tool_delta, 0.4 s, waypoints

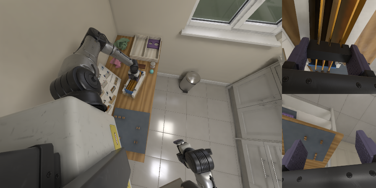R 229 616 -111, 0 100 0, 34 0 -94, 94. L -70 816 483, -6 99 -12, 91 0 -41, 71. Base. Head 70 69. Camera 1807, 0 93 36, 100 0 0

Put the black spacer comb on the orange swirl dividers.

R500500500 L502500509500500499490 B500500500
